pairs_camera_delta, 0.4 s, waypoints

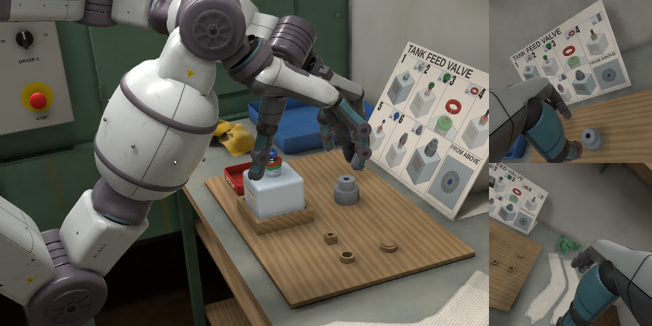R 87 -2 945, 8 90 42, 98 -15 13, 119, tips 21 -13 152, 30 130 154, 6 130 155. L 206 -54 1408, 6 91 41, -79 29 -53, 31, tips 21 -23 153, 21 -93 155, 9 -55 93. Base. Camera 732, -7 -90 -43

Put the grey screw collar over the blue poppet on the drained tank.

R: position x=+0 y=+0 z=+0 rotation rx=+0.1 ry=+0.0 rz=-0.1 | L: position x=+16 y=+66 z=+36 rotation rx=+0.3 ry=-4.0 rz=-2.6 grip=+1 thumb thumb_x=+0 thumb_y=+0 thumb_z=+0 index index_x=+0 index_y=+1 index_z=+0 middle middle_x=+0 middle_y=+0 middle_z=+0 | base forward=+0 left=+0 turn_left=+0.0
